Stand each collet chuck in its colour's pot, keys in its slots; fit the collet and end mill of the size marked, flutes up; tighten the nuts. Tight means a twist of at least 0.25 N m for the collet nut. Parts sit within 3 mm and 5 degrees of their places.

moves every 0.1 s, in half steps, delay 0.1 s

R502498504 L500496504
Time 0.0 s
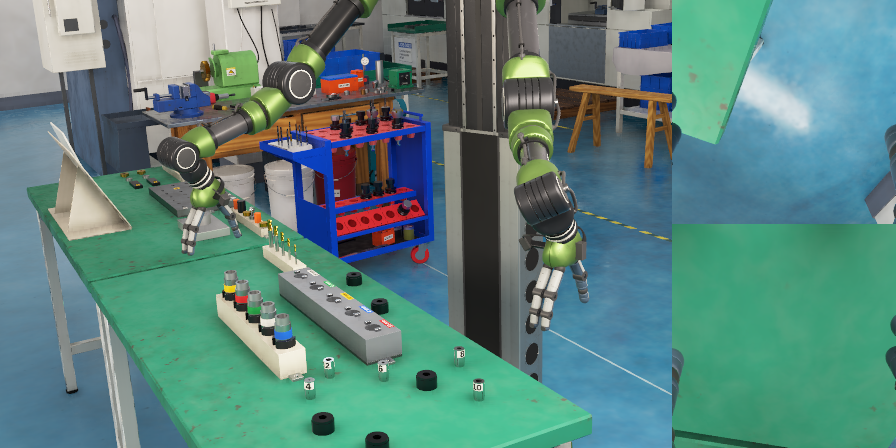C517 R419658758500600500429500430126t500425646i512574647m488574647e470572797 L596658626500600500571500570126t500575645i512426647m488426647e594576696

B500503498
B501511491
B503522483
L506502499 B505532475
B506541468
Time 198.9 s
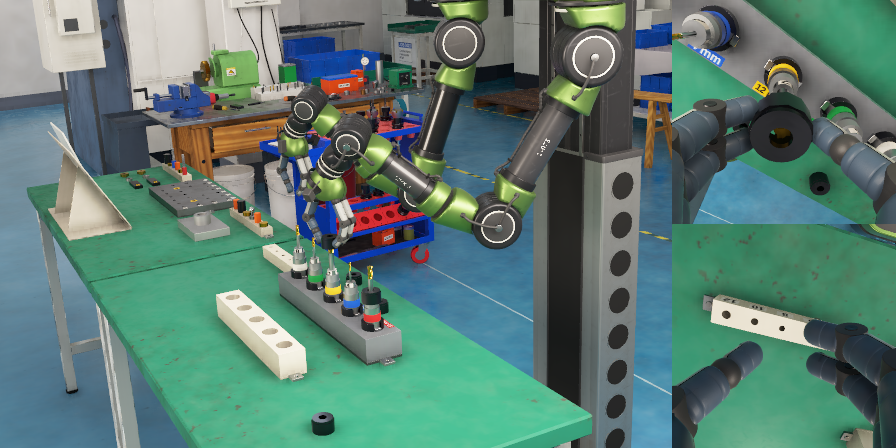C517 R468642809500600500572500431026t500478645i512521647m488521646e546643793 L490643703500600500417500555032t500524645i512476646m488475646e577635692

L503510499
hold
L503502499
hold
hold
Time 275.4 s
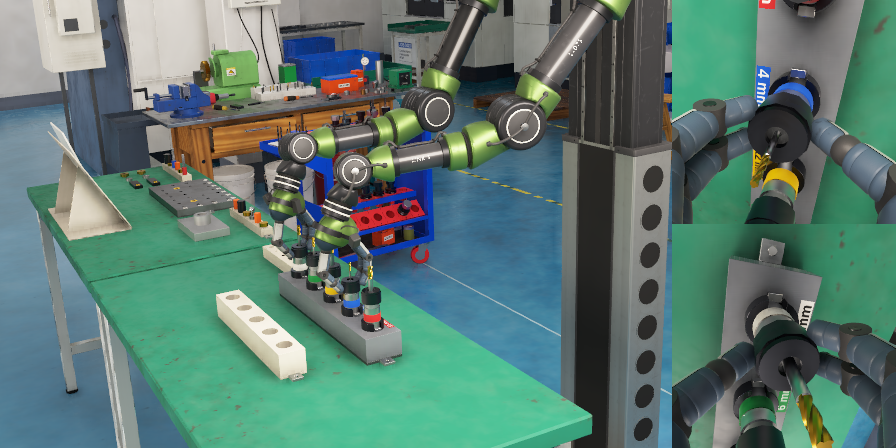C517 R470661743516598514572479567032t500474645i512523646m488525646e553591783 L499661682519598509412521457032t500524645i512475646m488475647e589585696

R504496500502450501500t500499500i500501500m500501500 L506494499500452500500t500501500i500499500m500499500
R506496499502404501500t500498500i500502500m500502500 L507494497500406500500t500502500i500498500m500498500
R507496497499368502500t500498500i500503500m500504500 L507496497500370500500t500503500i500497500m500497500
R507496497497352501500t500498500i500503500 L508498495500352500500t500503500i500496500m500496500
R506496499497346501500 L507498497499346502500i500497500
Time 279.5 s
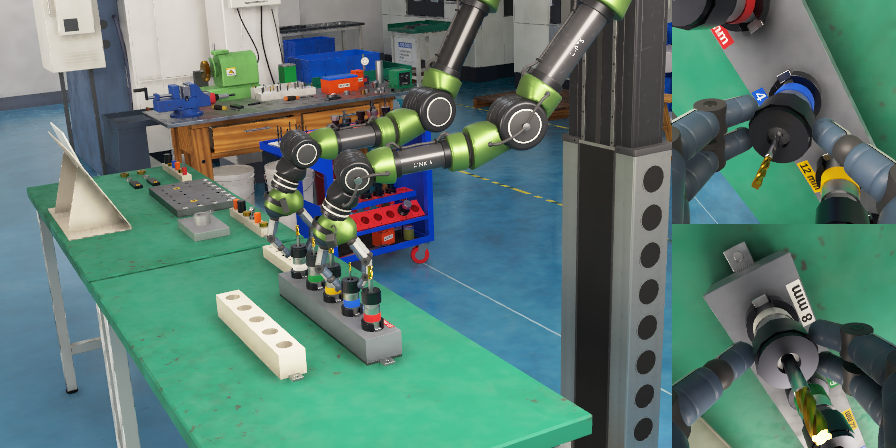C517 R470661744521598501598479506034t500473646i512524647m488526647e553591782 L499661683521598495405521523034t500526645i512476647m488474646e589585695

R504498505501628498500t500503499m500498499 L507500504502628501500t500496499i500503499
R506498506502644501500 L507500504502644501500
R506498506502650501500 L508500505502650501500t500495499i500503499m500504499
R507498504502652501500t500505499m500498500 L508498505502652501500i500504499
R505498503503654499500i500498500 L508498503503654499500t500494499
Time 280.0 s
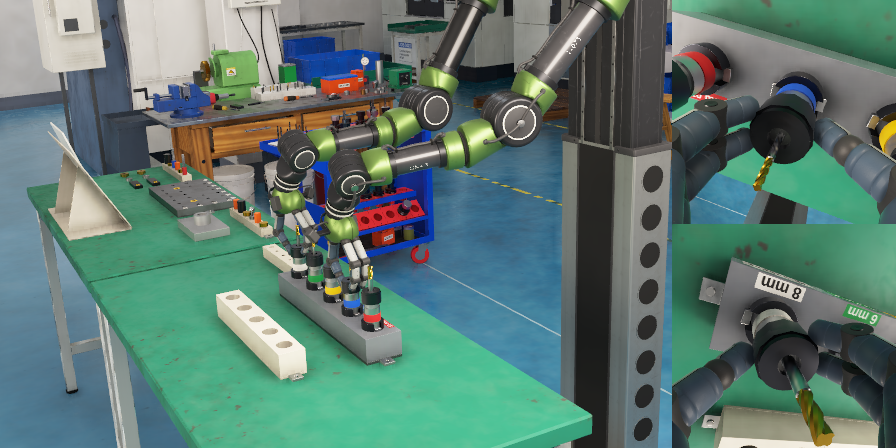C517 R471661744514597483562478425034t500473645i512524646m488525646e551589779 L500661683508598479463522590034t500526645i512476646m488475646e585582693

R506498501503654499500t500506499i500497500m500497500 L509500501503654499500
R506496501503654499500m500496499 L510498499503654499500
R506496501503652499500i500497499 L510498499503652499500
R507498500503652499500 L508498498501652498500
R506498499501652498500 L508498495501652498500
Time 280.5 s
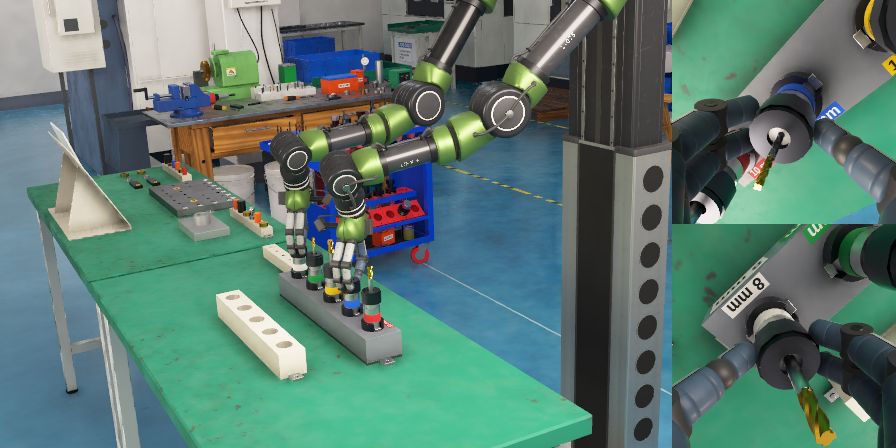C517 R471661744492598480465478409033t500474645i512524646m488526646e546586777 L500661683486598483560522577033t500526645i512476646m488475646e579577692

R506498499501652498500 L508498495499652497500
R506496499501654498500 L506498494499654497500
R504496498499654497500 L504498493498654499500
R504496498499654497500 L504498493498654499500
R502498497498654499500 L501498494498652499500
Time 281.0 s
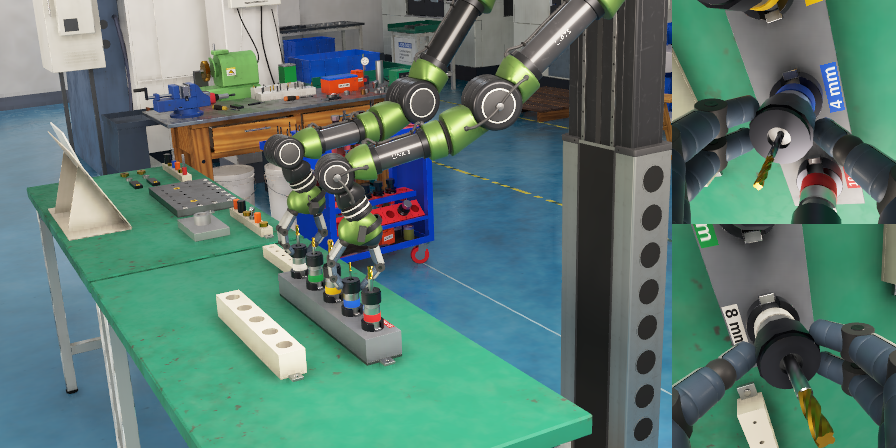C517 R471661744479598497403479485033t500474645i512524646m488526646e543584778 L500661683479598504597521485033t500526645i512476646m488475646e577574694

R503498495498654499500 L501498494497652501500
R503498495498654499500 L500498496497654501500
R500498496498646499500 L500498496497646501500
R502498497496608500500 L502498497497608501500
hold
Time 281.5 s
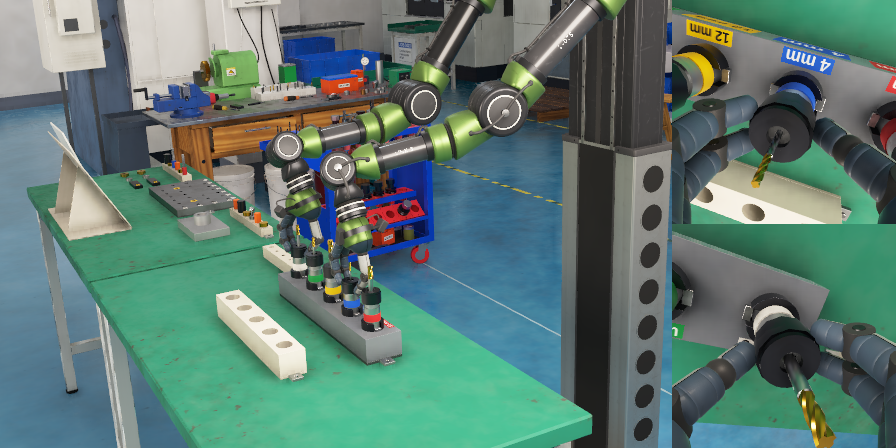C517 R471662743487598517434479572034t500474645i512525646m488525646e546587781 L500661682492598520541521411033t500526645i512475647m488476646e581578696

R501496498496528502500i500494499
R503496499499510502500t500504499m500498500 L504498500500510500500
hold
Rt500505499
R503498499
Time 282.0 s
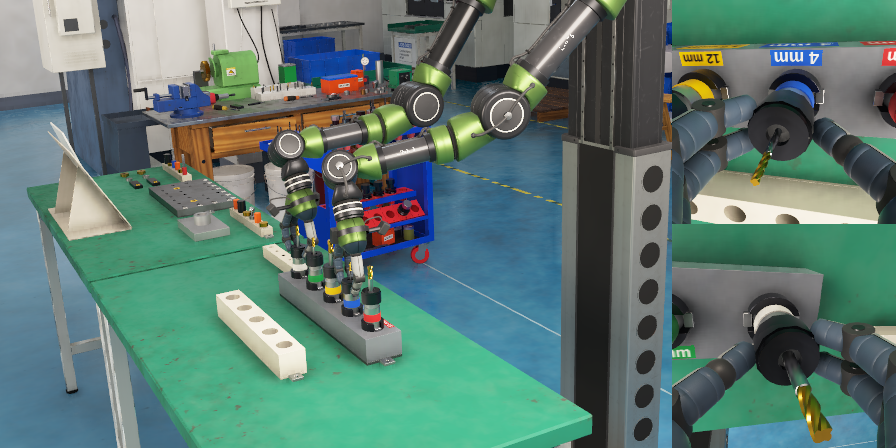C517 R471661743488598517444480580033t500475645i512525647m488525646e547588781 L500661682494598520530521407034t500526645i512475647m488475646e581579696

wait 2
Rt500507498i500493498m500495499 Lt500493498i500508498m500504499
Rt500514495i500487496m500490497 Lt500485495i500514496m500510497
Rt500522492i500481494m500484495 Lt500477491i500520493m500517495
R503496499500506500500t500522491i500480493m500483494 L504498500500506500500i500521493
R502496501500536500500t500519493i500482494m500485495 L504498500500536500500m500517495
R500496500500572500500t500516495i500484495m500488496 L502498501500572500500
R500496500502600501500t500518494i500483495m500486496 L502498501502600501500
R498496499501608503500t500521492i500481494m500484495 L502498501500608500500
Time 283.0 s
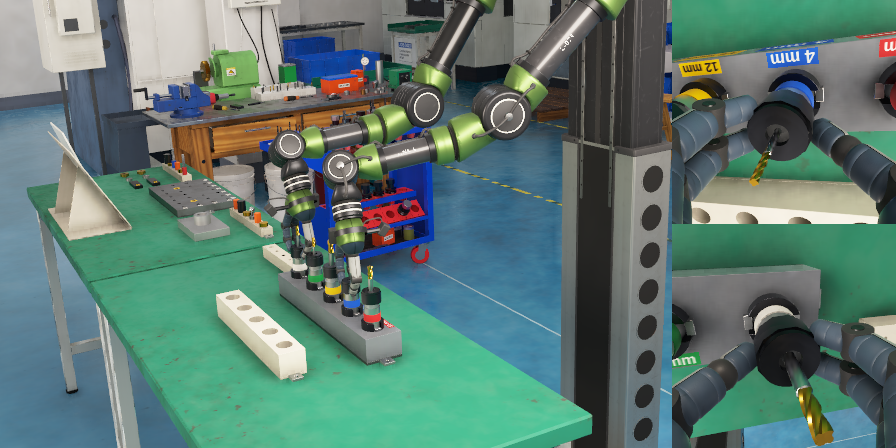C517 R471662743493598519462479590031t500476645i512524646m488524646e548588782 L500661682499598521509521403031t500524644i512475647m488477646e583581697

R500496500499584502500t500522492m500483495 L504498500499582502500
L506498499499550502500
Rm500482494
hold
hold
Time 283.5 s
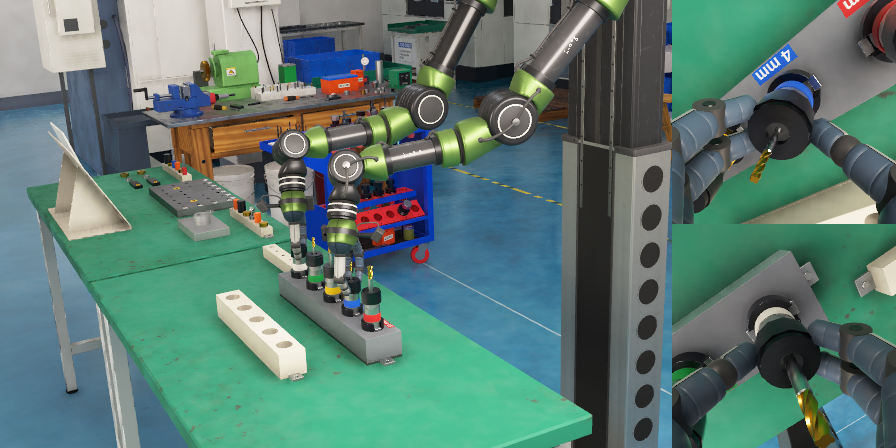C517 R470661743501598520502480598031t500476645i512523646m488525647e550590783 L499661682507598519468520408030t500524644i512475647m488478646e586583697

hold
Rt500517495i500487496m500486496 Lt500484495i500517495m500511497
Rt500506499i500495499m500495499 Lt500495499i500506499m500504499
Rt500499500i500501500m500501500 Lt500501500i500499500m500499500
R506494501t500498500i500502500m500502500 L506494501t500502500i500498500m500498500
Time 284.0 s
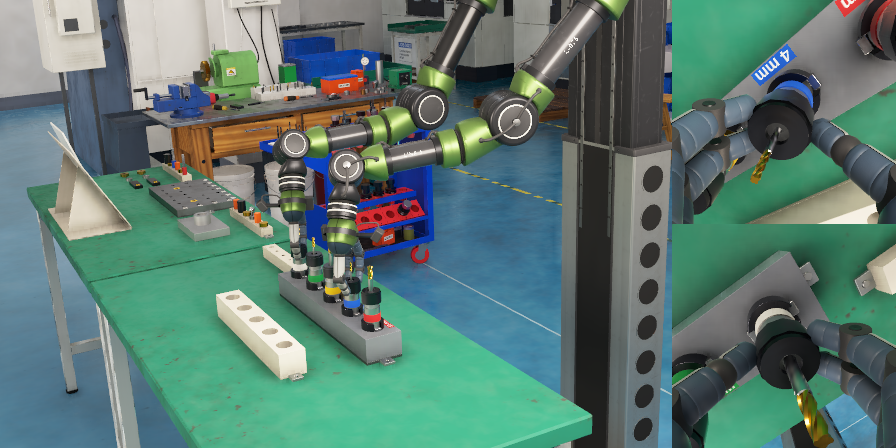C517 R470661743501598520504480598033t500474645i512523647m488526647e550590783 L499661682507598519467520408033t500525644i512474647m488476646e586583697

R507476500t500497500i500503500m500503500 L504476500t500503500i500497500m500497500
R507450500t500498500i500503500m500504500 L504450500t500503500i500497500
R503418499 L503418499i500497500
R502398501502496501500i500503500 L503400499500494500500m500497500
R502400501500476500500t500499500 L503412499501462498500t500501501
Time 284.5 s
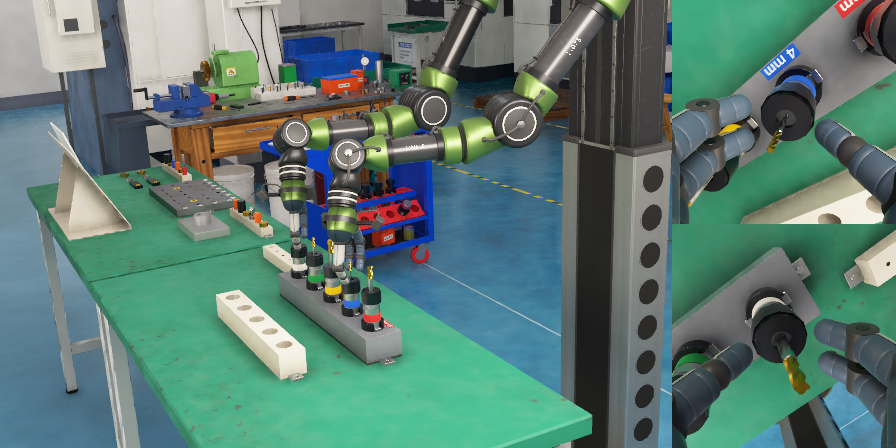C517 R471651743501598520504480598041t500471645i512528647m488530647e551590783 L500651682507598519467520408040t500529644i512470647m488473646e588584697

R504416500501448498500t500498500i500502500 L504436500501426498500t500502501m500497500
R506440499501416498500 L507458497501394498500
R506460494502390501500 L508472491500378500500
R509476489499376502500 L511480486500370500500
R512486484499370506500 L513484482499368502500
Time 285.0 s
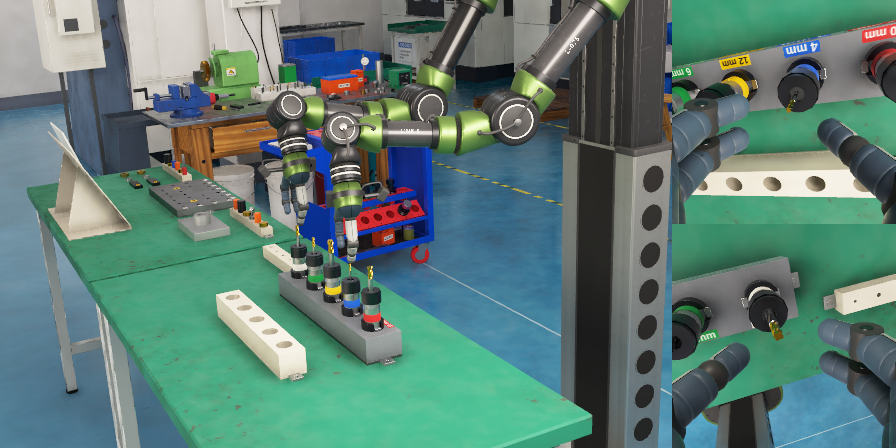C517 R471639743489598518452479585043t500469645i512530647m488530647e548589782 L500642681493598520531522407043t500530645i512470647m488470646e585582696

R517492480496372521500 L517488480503370514500
R520496479493376538500 L518490478504374528500
R522498481495378546500 L522492481508376540500
R521500482501378550500 L522492481511376542500
R518500483511376547500 L521494482519376538500
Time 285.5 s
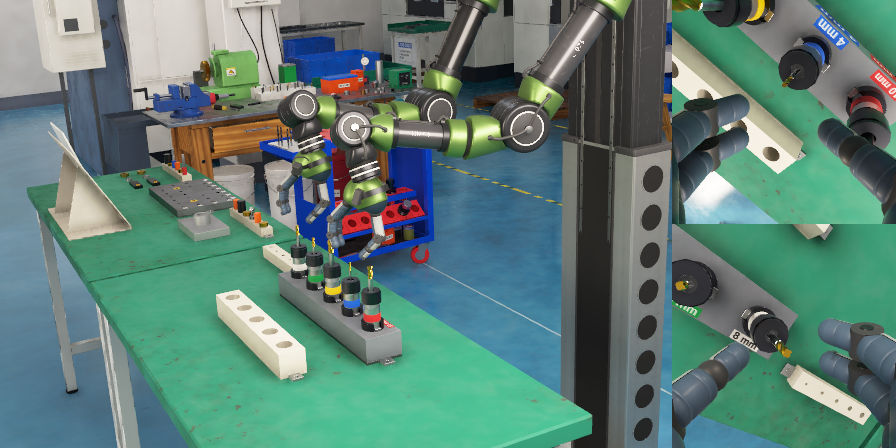C517 R473638738459591494410461521044t500469645i512530647m488530647e557593783 L502640677462592505586537464043t500530645i512470647m488470646e594588695

R515500483519374541500 L516496482524374529500
R512500481529372530500 L512496481530372516500
R509502482534372521500 L509496482533370504500
R509502482539372510500 L507494481534372491500
R509500482543374499500 L509494482534374479500
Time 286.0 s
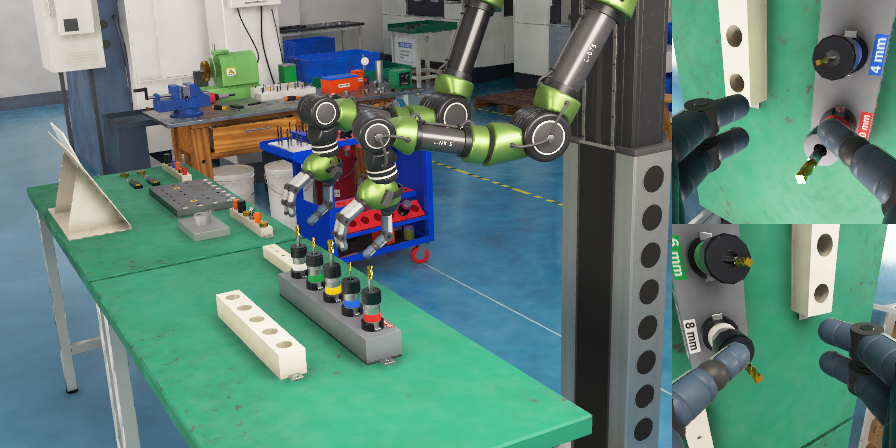C517 R475639734458585470438448441044t500469645i512530647m488530647e562595783 L504639673457589483575545549043t500530645i512470647m488470646e599591693

R510498480546374486500 L510492480530376467500
R509500478545376477500 L510494480527376460500
R508500476540376473500 L509494478523374467500
R508500476533376474500 L511494479515372479500
R511500479523372482500 L513494480508368491500
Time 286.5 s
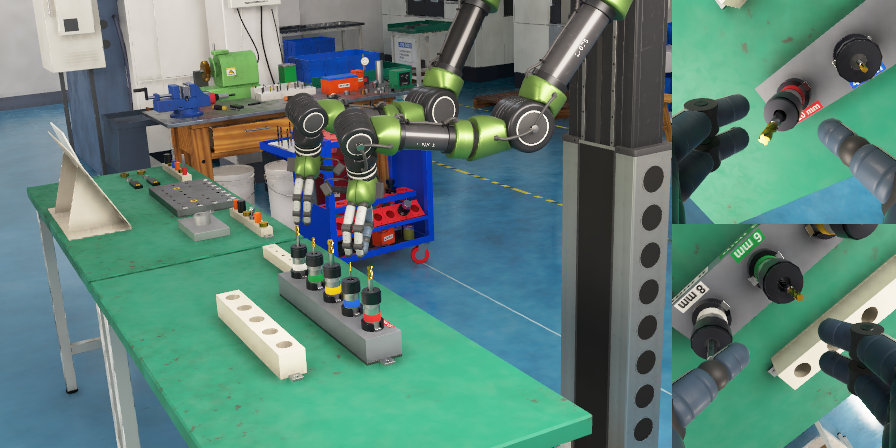C517 R476639729496597475506475403044t500469645i512530647m488530647e552589774 L506639669495598478514522597043t500530645i512470647m488470646e590584688

R513500480513370491500 L514494481503366495500
R514500481506366499500 L514494481503366499500
R512502481502366501500 L513494480502366501500
R510504480502366501500 L513498480499366502500
R510506480501366503500 L510502480499368502500
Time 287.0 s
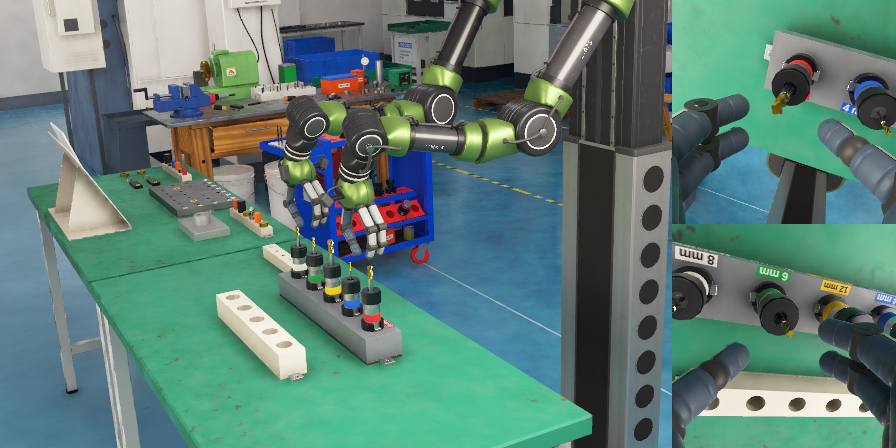C517 R479640725518598488580478445044t500469645i512530647m488530647e553589773 L509638664515598485431521570043t500530645i512470647m488470646e594587687

R506510483499368502500 L507508485499372502500
R506516487499374502500 L504518490499382502500
R504530493499396502500 L502540497499412502500
R504546498498424503500 L502564501499444502500
R502568501499454502500 L503584502
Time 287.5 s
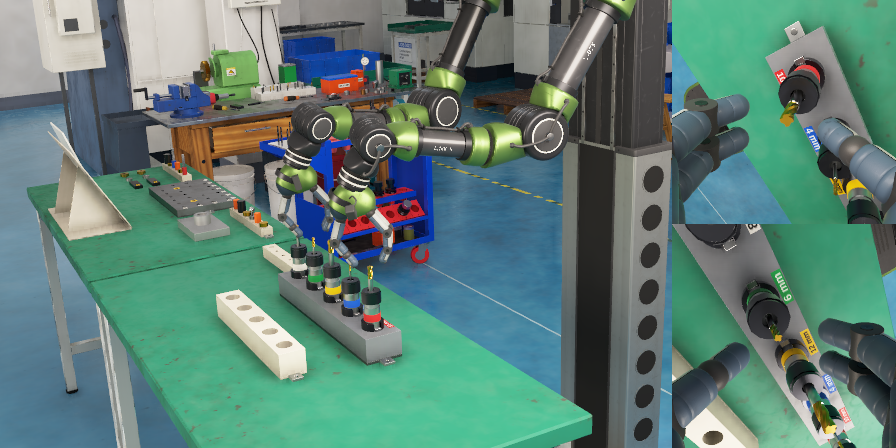C517 R480645723521598504596478519044t500469645i512530647m488530647e556590774 L509644662521598499403521506043t500530645i512470647m488470646e597589688

R502582501 L502592501
R502580501 L502582501
R502566501 L502566501
R502540501 L503542502
L503520502
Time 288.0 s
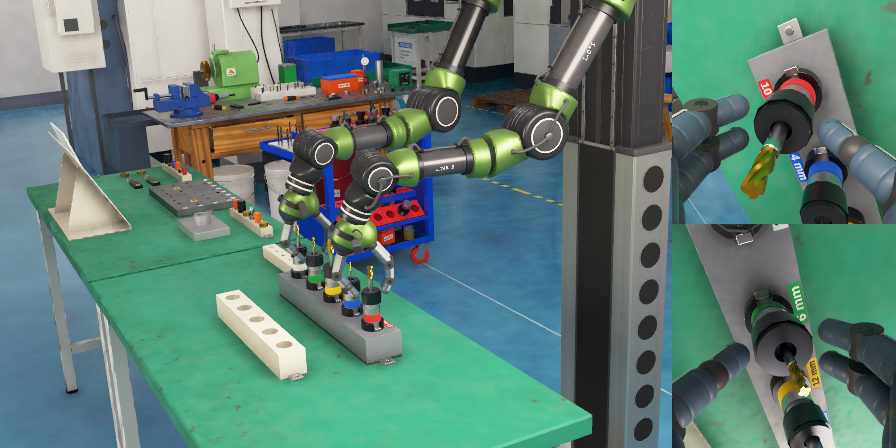C517 R480659723521598507593478528044t500469645i512530647m488530647e555590774 L509659662522598500402522502043t500530645i512470647m488470646e597589688

R503506502
hold
hold
hold
hold
hold
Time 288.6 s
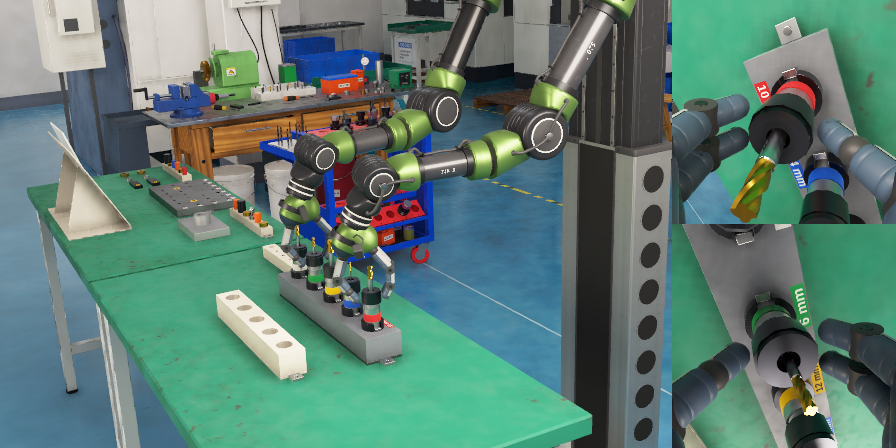C517 R480660723520598506594479528044t500469645i512530647m488530647e555590774 L509660662521598500402521502043t500530645i512470647m488470646e597589688

L502498501
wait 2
Rt500504500i500495500m500494500 Lt500495500i500506499m500505500
R502498501499500502500 L502498501
Rt500504500i500495500 Lt500495500i500506500
Rt500504500i500495500m500494500 Lt500501500i500505500m500505500
Rt500499500i500495500m500494500 L502498501t500497499i500502499m500502499
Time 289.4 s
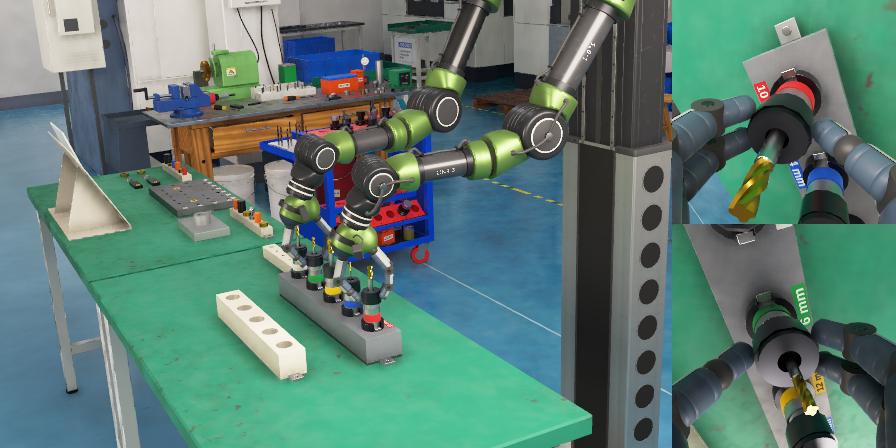C517 R480660723520598506594479528035t500473645i512525647m488525647e556590775 L509660662521598500402521502036t500527646i512475647m488474647e597589688

R502498501500508500500t500502499i500498499m500498499 L502498501502508501500t500492497i500505498m500506498
R502498504500548500500t500507498i500495498m500495498 L501498503500548500500t500486496i500508497m500509497
R501498506500596500500t500513496i500492497m500492497 L502498504500594500500i500509498
R501498506500632500500t500514496i500491497m500491497 L503498507500630500500i500509498
R503498507500648500500m500491497 L506496506502648501500m500509498
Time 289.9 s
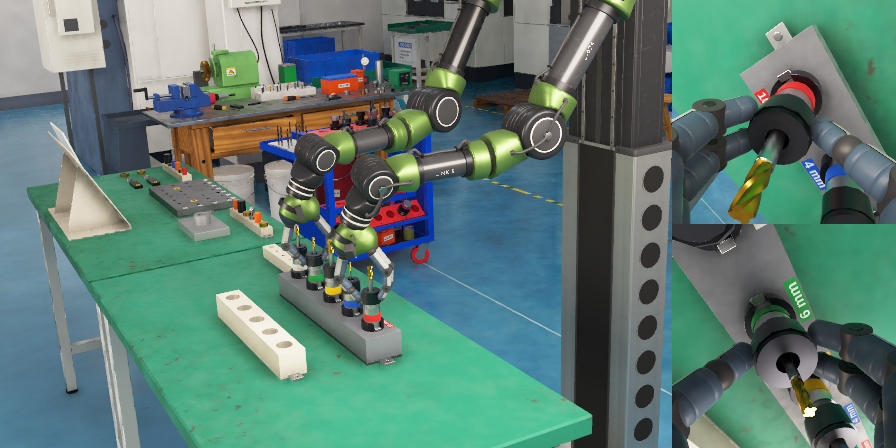C517 R480660723521598497597478489032t500474644i512523646m488523647e555590774 L509660663520598491411522539033t500526645i512476646m488475646e596588687

R503496507502654501500 L506496506502656501500
R505496508502656501500 L507498504503658502500
R506496506502658501500t500512497 L508498503502658501500
R507496504502658501500 L508496503503658499500
R508496503503658499500 L509498501503658499500
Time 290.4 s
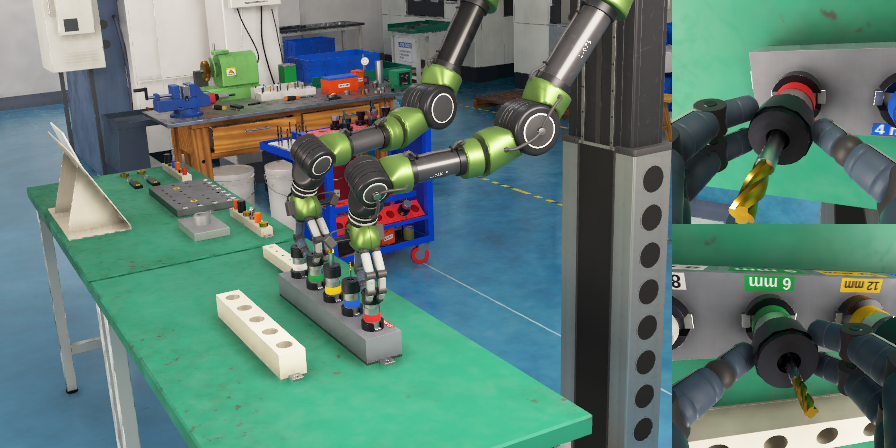C517 R480660724508598480537478410032t500474644i512523646m488523646e552587770 L510660663501598478492522597033t500526645i512476646m488476646e591585685

R506498501501658498500 L508498498501658498500
R506498501501658498500 L508496498501658498500
R507496500501656498500 L508496495501658498500
R507496500501656498500 L508498495499658497500
R507496497501656498500 L506496494499658497500
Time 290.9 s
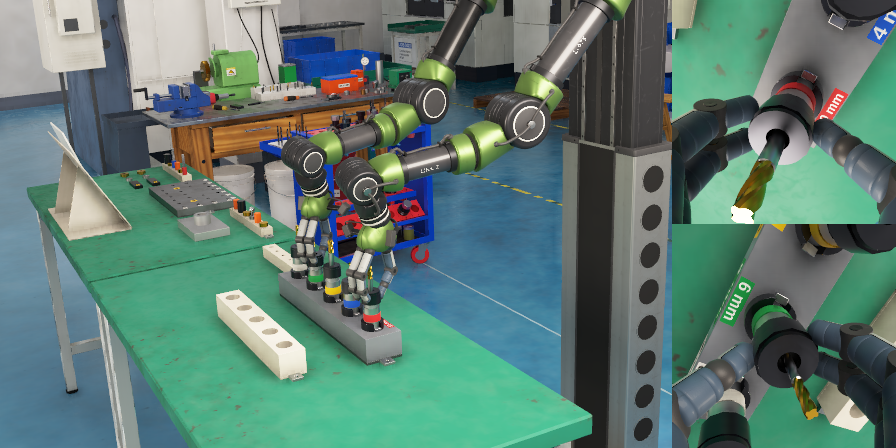C517 R481660724486598484437478425032t500474644i512523646m488523646e547583768 L510660663481598489582522553033t500526645i512476646m488476646e587582685

R507496497499658497500 L504496493498658499500
R505496496499658497500 L503496492498658499500
R504496498499658497500 L501496494497658501500
R502496497498658499500 L499496494496658500500
R502496497498658499500 L499496494496660500500
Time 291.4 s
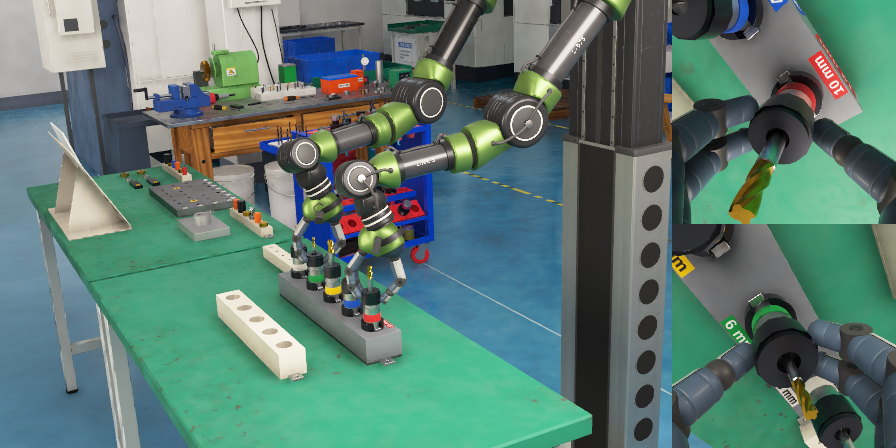C517 R481660723479598505405479521032t500474645i512523646m488523646e547584771 L510660662481597512585522452033t500526645i512476646m488476646e587583687

R500496496498658499500 L498496496497660501500
R499496497498658499500 L498496496497660501500
R499496497497658501500 L495498497496658502500
R498498499497658501500 L496496500498658503500
R498496499497658501500 L496496500498658503500
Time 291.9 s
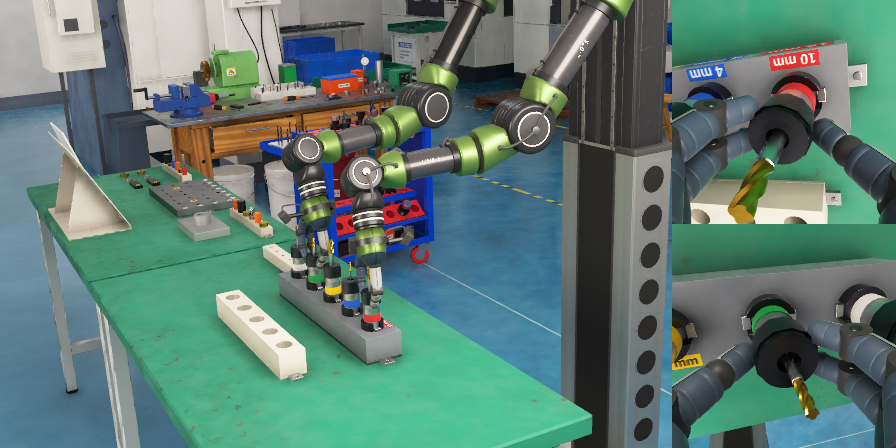C517 R480660723495598521474478594032t500474645i512523646m488523646e551588774 L510660662502597522497523403033t500526645i512476646m488476646e592586689

R499496502499656502500 L496496502498658503500
R497496501499648502500 L496498502497650505500
R500496500499608502500 L496496502499610506500
R500496500498562503500 L499496502500564504500
hold
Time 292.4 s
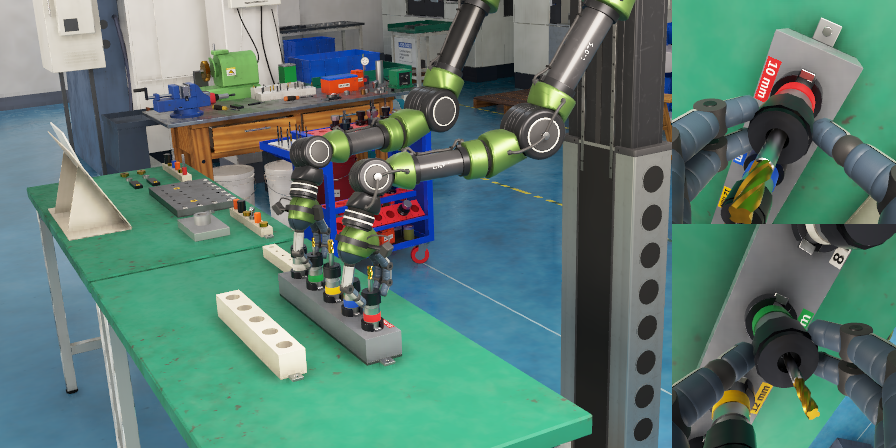C517 R480660723512598517556479580032t500474645i512523646m488523646e555590775 L509660662517598513422521441033t500525645i512476646m488475646e596589689

hold
hold
hold
Rt500509498i500493499m500492498 Lt500491498i500507498m500507498
R502494501500492500500t500503499i500498499m500497499 L502494501500492500500t500497499i500503499m500502499
R504494500501452498500t500499500i500501500m500501500 L503494499500452500500t500501500i500499500m500499500
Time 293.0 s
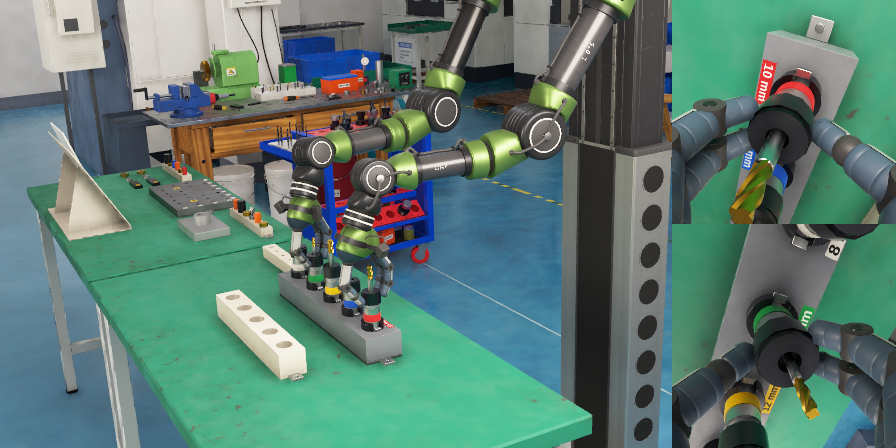C517 R480660723512598516559480578032t500475645i512524646m488524647e555590776 L509660662517598512420521444033t500525645i512475647m488475646e596589689

R507494500501406498500t500498500i500502500m500502500 L506494499500404500500t500502500i500498500m500498500
R507496500500370500500t500497500i500503500m500503500 L506496499500368500500t500503500i500497500m500497500
R507498500498352499500t500497500i500503500m500503500 L507498497498352499500t500503500i500497500
R507500500498346499500 L507498497498346499500
R507498500498344499500 L506498499498344499500
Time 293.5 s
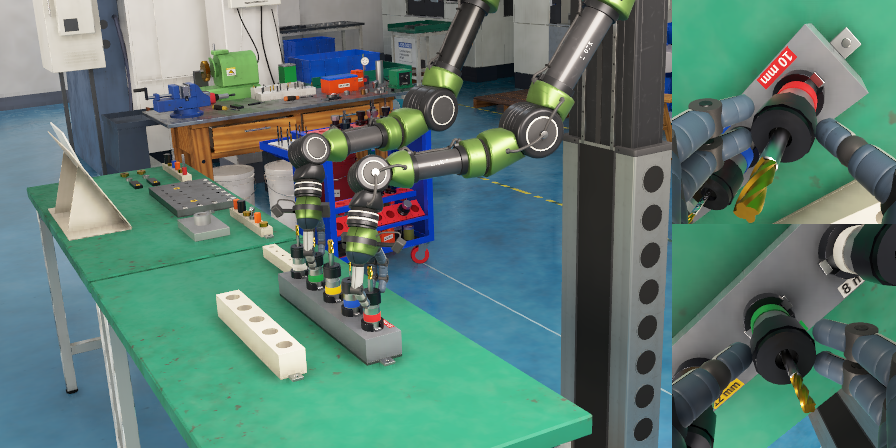C517 R481660723499598522494478597040t500470645i512527647m488527647e552589775 L510660662505597522476522406041t500530645i512472647m488472646e593587689

R507498500498342499500 L507498500498342499500i500498500m500499500
R506496501497342498500i500501500m500502500 L507498500497342498500t500501500
R508498503499342497500i500502500 L506498501498342496500m500499500
R507498504499344497500 L506496501499344497500
R507498504499344497500t500499501 L505496503499344497500
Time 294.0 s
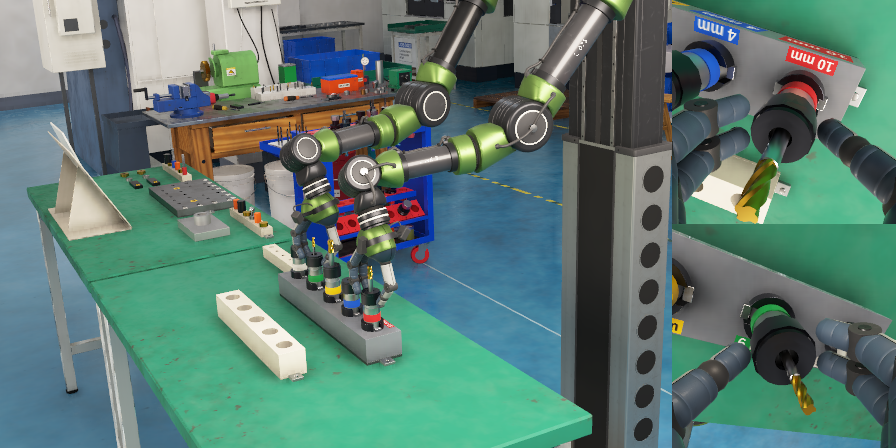C517 R481660723480598509411478540042t500470645i512529647m488529647e548585772 L510660662484598515573522435043t500531645i512470647m488471646e588583688

R504496505499344497500 L505496503499344497500
R504496505501342498500 L507498504499342497500
R504496505501342498500 L507498504501342498500t500500501
R502498504503342499500 L504496505501342498500
R501498506503344499500 L502496504501344498500
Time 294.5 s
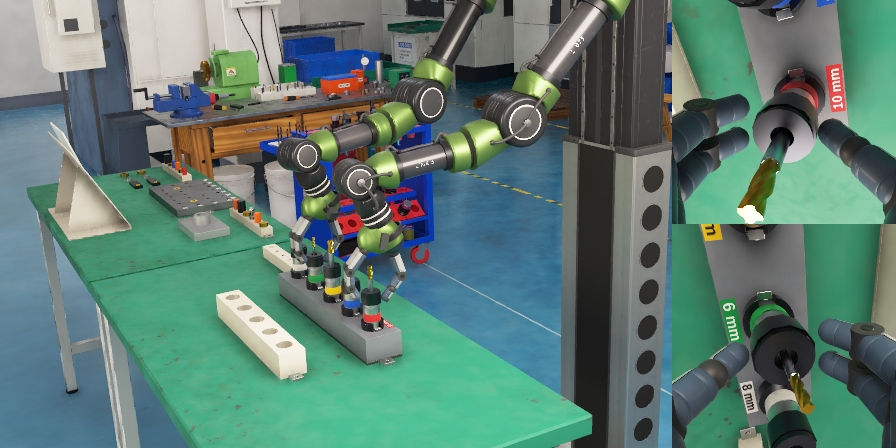C517 R480660724483598486423478440044t500469646i512530647m488530647e547583769 L510660663479598492591522534044t500531645i512470647m488470646e586581685

R500498504503342499500 L501496506503344499500
R500498504503342499500 L501498506503342499500
R501498503502342501500 L500498504503342499500
R501498503502342501500 L501498503503342499500
R499498502502342501500 L499498502502342501500
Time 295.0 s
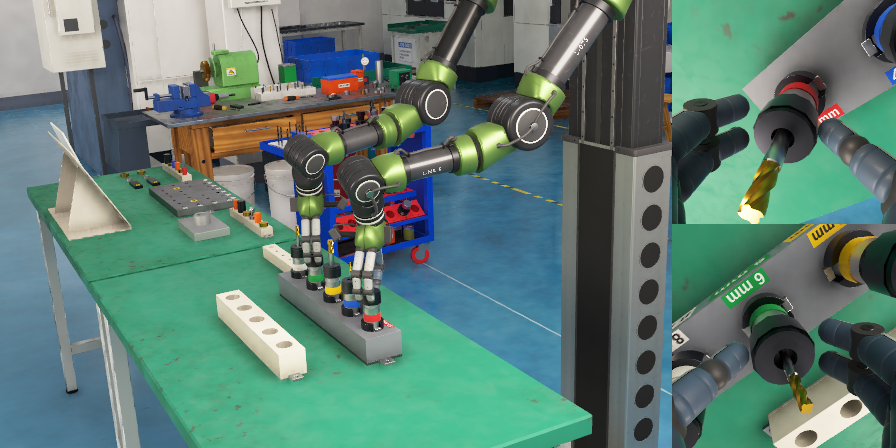C517 R480660723504597478518478404044t500469646i512530647m488530647e550586769 L509660663497598478513522597044t500531646i512470647m488470646e590584685

R497496501501342503500 L499498502502342501500
R497498501501344503500 L499498502502342501500
R498498499500344504500 L497496501501344503500
R500498500500344504500 L500498500501344503500
R498496499500352504500 L498498499501352503500
